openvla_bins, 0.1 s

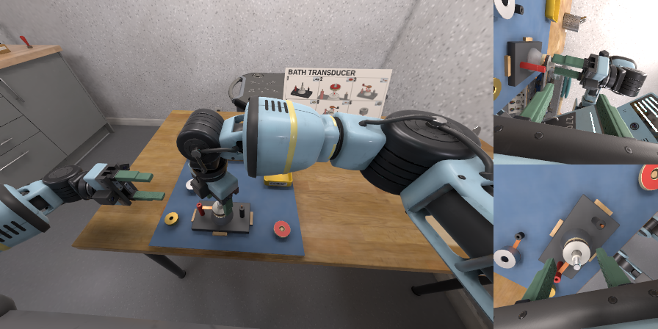R -73 97 427, 0 69 72, 72 50 -48, 61. L -227 56 398, 100 4 -4, 0 -69 -73, 66. Base. Camera 476, 0 -69 -72

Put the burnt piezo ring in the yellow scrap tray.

128 130 130 128 128 128 143 128 128 128 128 128 128 152 128 128 128
